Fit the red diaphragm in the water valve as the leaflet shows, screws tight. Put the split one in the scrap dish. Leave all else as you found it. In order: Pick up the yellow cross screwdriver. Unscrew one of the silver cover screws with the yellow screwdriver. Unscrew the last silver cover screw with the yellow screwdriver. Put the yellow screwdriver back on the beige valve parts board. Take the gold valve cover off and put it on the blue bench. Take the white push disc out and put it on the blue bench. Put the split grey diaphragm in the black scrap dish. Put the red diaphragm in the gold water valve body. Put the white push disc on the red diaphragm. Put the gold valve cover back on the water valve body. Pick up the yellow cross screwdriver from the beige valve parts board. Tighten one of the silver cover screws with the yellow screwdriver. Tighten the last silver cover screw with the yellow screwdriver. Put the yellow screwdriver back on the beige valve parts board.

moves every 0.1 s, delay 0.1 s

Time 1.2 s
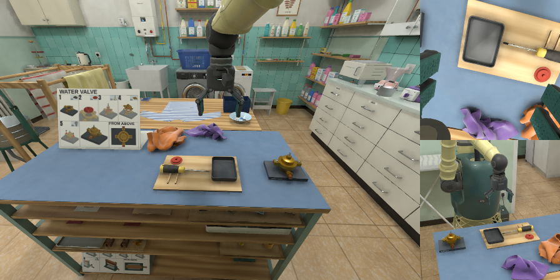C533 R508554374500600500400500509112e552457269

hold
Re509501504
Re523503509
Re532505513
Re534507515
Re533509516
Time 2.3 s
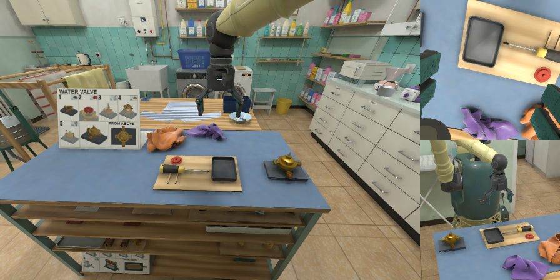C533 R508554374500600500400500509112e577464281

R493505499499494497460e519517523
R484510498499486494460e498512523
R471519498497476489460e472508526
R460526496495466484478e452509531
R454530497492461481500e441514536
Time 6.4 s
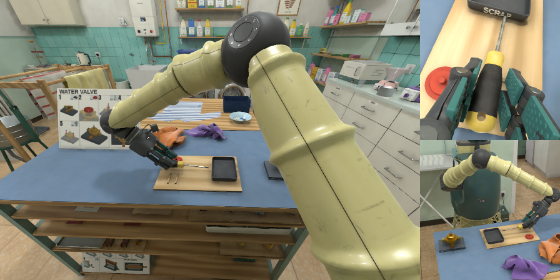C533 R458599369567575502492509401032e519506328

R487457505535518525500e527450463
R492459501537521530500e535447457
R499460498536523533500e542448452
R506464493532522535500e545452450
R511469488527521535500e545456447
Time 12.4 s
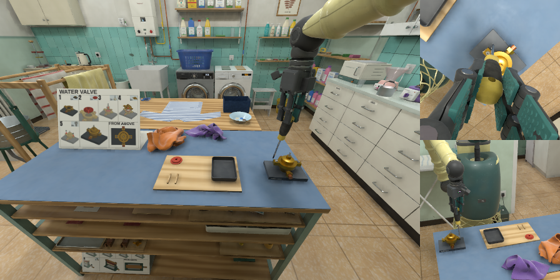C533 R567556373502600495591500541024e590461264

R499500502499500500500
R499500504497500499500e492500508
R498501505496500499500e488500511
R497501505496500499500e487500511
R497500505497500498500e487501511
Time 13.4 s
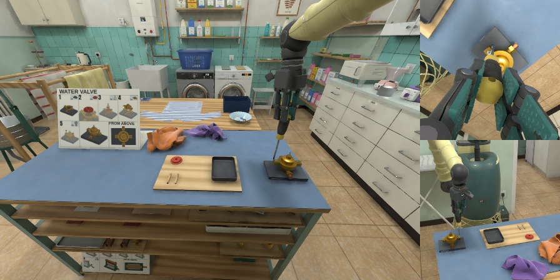C533 R566556377506599484591501541024e581461273

R498504502500500500500e488498502
R499505499e489497498
R500505499502500501500e489497498
R499505501e489497498
R499505501502500500500e488498499
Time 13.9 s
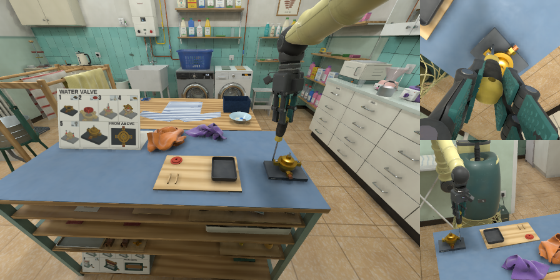C533 R565559378505599484591502541024e575461275

R499505500501500500500e487498499
R499505500501500501500e488499500
R499506500e488499501
R500506500e487499501
R499505499e486499502
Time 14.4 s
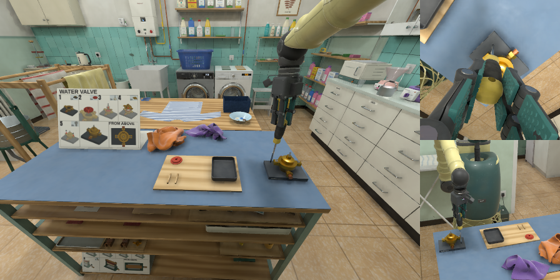C533 R565562378505599486591502541024e569460275

R499505499e487499502
R500505500e486500502
R500505501e486500503
R500500500e502500500
hold
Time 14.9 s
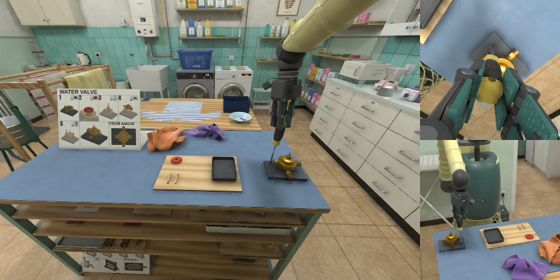C533 R565564378505599486591502541024e562460276

hold
hold
hold
R499500500
R500500500500500500514
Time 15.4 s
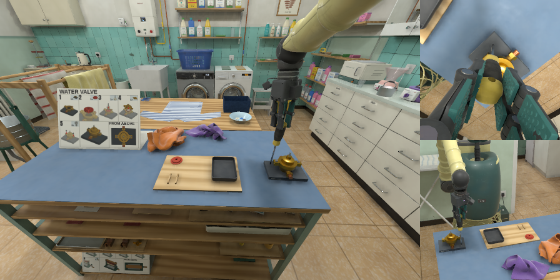C533 R565564378505599486591501541024e564460275

hold
R499500500500500500497
hold
hold
R500501501498500499500
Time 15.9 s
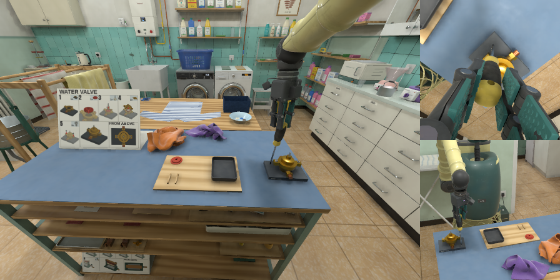C533 R565564378505599486591501541026e564460275

R500503501496500498500
R499505501495500498500
R499505499495500497500
R500504499495500497500e487504511
R499505500495500498500e485504511
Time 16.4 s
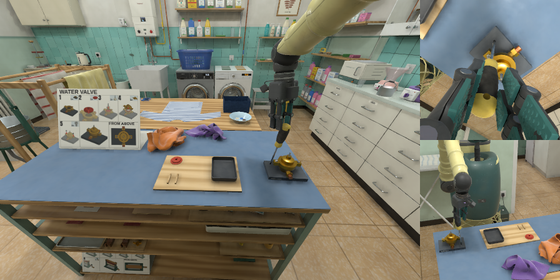C533 R564566378509597479591501541026e561461280

R500505501497500499500
R500505500
hold
hold
R500504500500500500490
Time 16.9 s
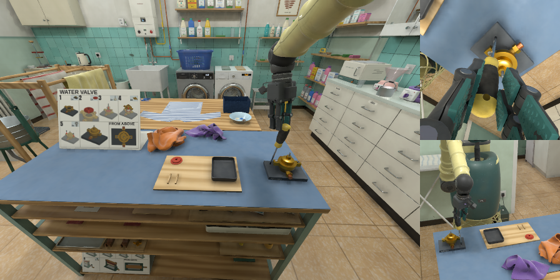C533 R564566378510596475591501541026e557462283

R500504500500500500490
R500504500501500500490
hold
hold
hold
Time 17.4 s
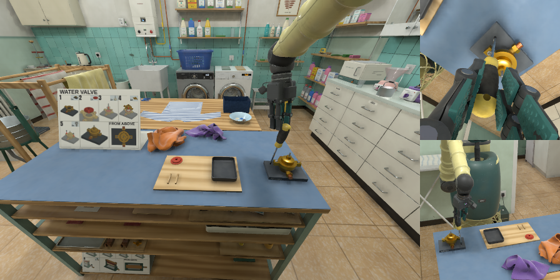C533 R565566378511596475591500541024e556462283

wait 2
R500500500
R500494500
R500483499
R499472498500499500500
R500464499500496500500e505495489
R500461500499493501500e508496489
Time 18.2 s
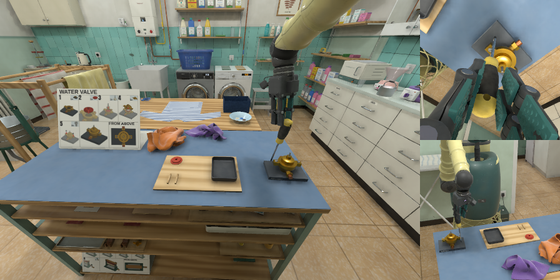C533 R564560378510596476591501542024e556461280

R499458502498486501500e509497490
R494459503498479501500e510497493
R484473504497470502500e510499498
R476489504495462502500e509502503
R471499506493458501500e508504508
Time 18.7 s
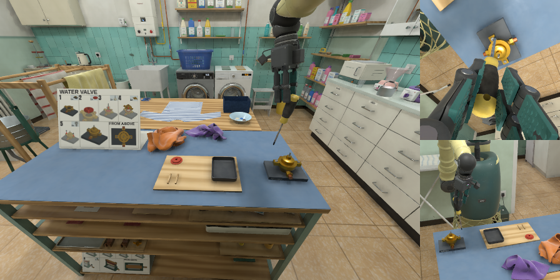C533 R561540379516596477573504568024e561459275

R468501507492458502500e507505512
R467501507491459502500e505506515
R465502507490458501500e502508517
R461505508489459501500e498510521
R458506509488459500500e494511524
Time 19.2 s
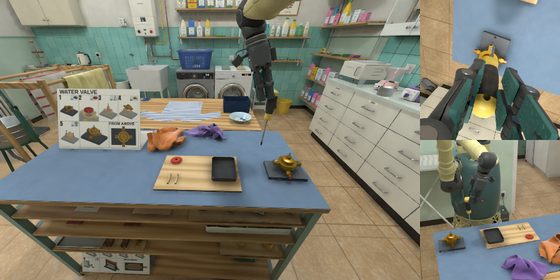C533 R545540383531593481503519598024e563462281

R456508509486460500500e490512526
R454509507485460500500e486514527
R452511506484461500500e484515526
R453512503484463499500e482516526
R455515501484465498500e481516525
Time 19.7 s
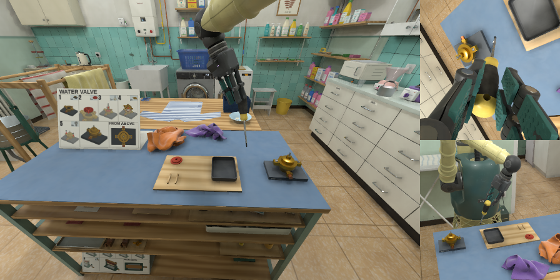C533 R521544387544589485438542566024e557469295

R456518499484466498500
R457519497483468498500
R458519496482470498500e478518522
R461521495482471498500e480519522
R463523494482472498500e479520521
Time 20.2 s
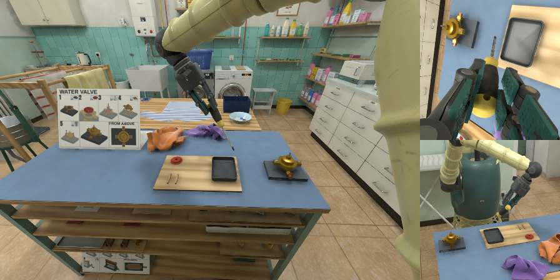C533 R497553386555583489417556503024e546478308

R463524492482472497500e477521519
R463524491482473497500e476521518
R464524488481474497500e476521517
R466523486480474496500e476521517
R466525485479473496500e476523516
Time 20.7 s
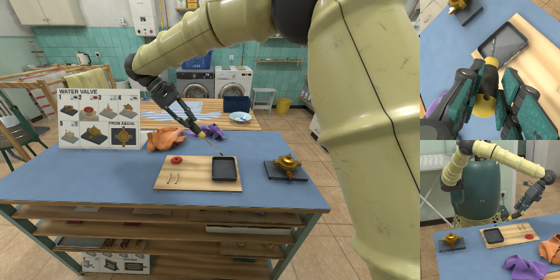C533 R477566382564576492434550444024e534489318

R466527485478474496500e475525516
R468527484477475496500e475526514
R471524484477476496500
R475521485480479496500e474518505
R480517488483482496500e481519508
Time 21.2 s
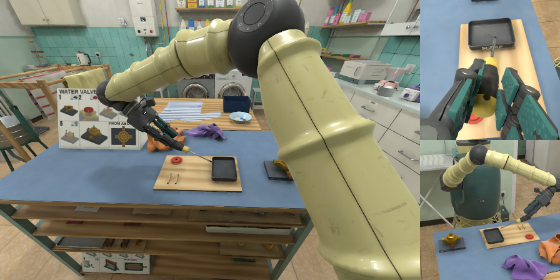C533 R460580374572569495474521406024e520502326

R485513491487487497500e489518509
R491509494491492498500e492511505
R496503497496496499500e495504501
R499500498e499500499
hold
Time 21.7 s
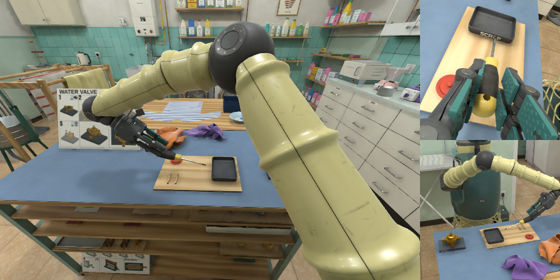C533 R453586370576564497496501400024e514509328

hold
R500506500
R500514499
R500517499
R499516500
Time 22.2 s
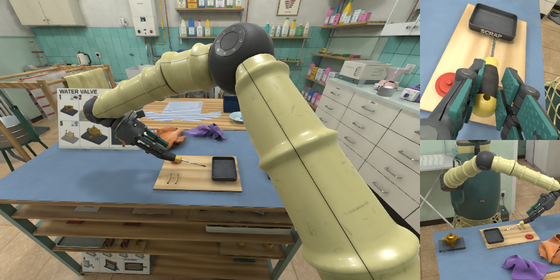C533 R453589370576565497496501400024e513509329

R498514499499500500500e500512509
R497514499e501515511
R496514499e499513508
R495515499e496511505
R496516500e498509504
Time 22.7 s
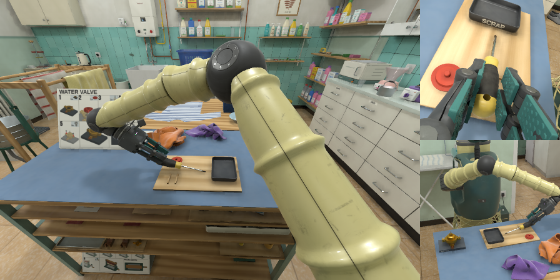C533 R452597369577564497496500400024e512516332

R497516500e499508504
R498515500e499507504
R499513500e500506504
R500508500
R500503500
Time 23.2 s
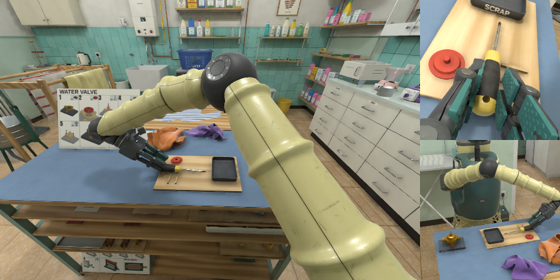C533 R450605369577564497496500400025e510520334

hold
hold
R500500500500500500500
hold
hold
hold
R500500500500500500500
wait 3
R500500500500500500523
hold
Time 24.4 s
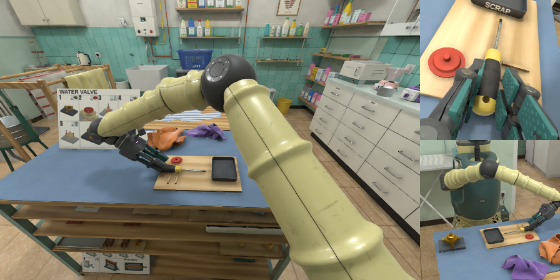C533 R450605369577564496495500400025e510521334

hold
hold
hold
hold
R509504501501501501500
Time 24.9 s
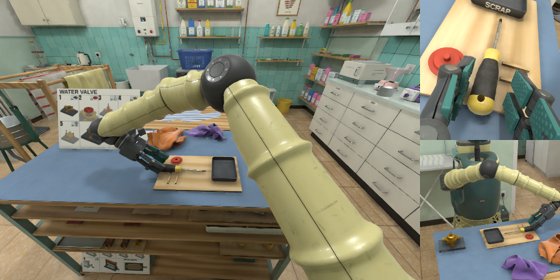C533 R450605369577564496495500400048e509521334

R518508502501502501500
R519509502500502501500
R513509501
R506505500
hold
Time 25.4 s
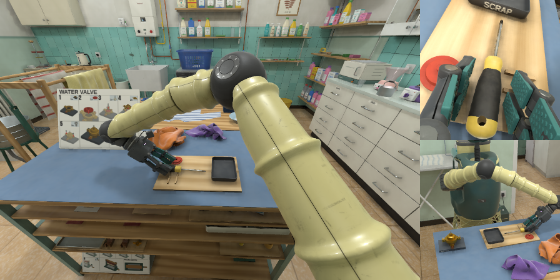C533 R457609370576565495493500400048e515520336

hold
hold
R499500499500500500460
R500500499500500500460
R500500500500500500460
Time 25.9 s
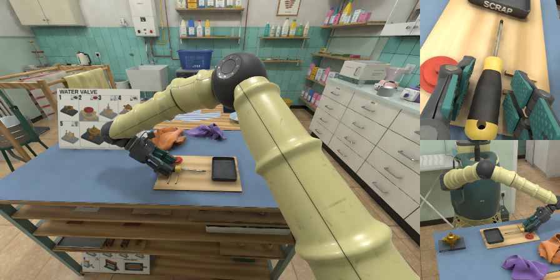C533 R457609370576565495493500400042e515520336

R500500501500500500467
R500498500e503502502
R500488500501501501500
R499475501504501503500
R495460502512504509500e515469487
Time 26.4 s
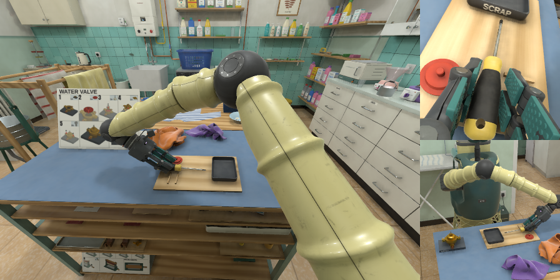C533 R457606370575566495492501400032e516519336

R491453502520507517500e526459482
R491453502526511525500e540452478
R493457500530514530500e550451475
R498461498530517534500e560453473
R504464495528518536500e567458470
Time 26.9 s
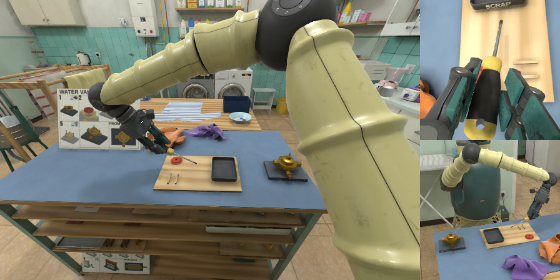C533 R453583371545587518467536413032e532498326

R511469493525518538500e573464468
R515474490522517540500e576469466
R519482487518516539500e573477467
R522490487515515537500e566484468
R521503488512512533500e554491474
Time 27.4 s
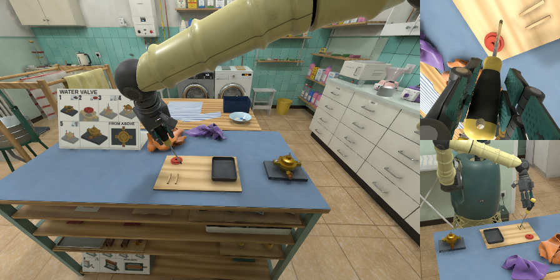C533 R460570366493586550419525447032e569479308

R518515489509509528500e539497484
R511522492505506519500
R505521496
R503516496500500502500
R503511492
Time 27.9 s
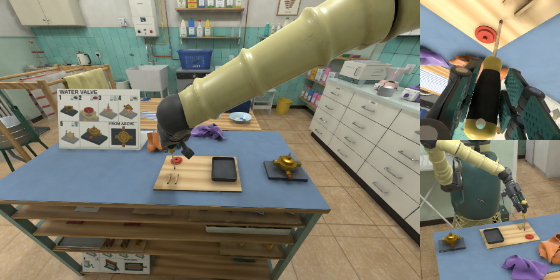C533 R466578362472573562409500459032e585478301

R505507488500500500500
R506508485
R507509485
R508510485
R508511486
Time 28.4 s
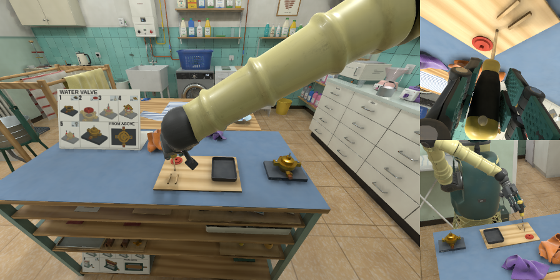C533 R469580356470571563409499458032e587477300

R507511487e502502500
R506512487e502502501
R506513487
R506514487
R506514488
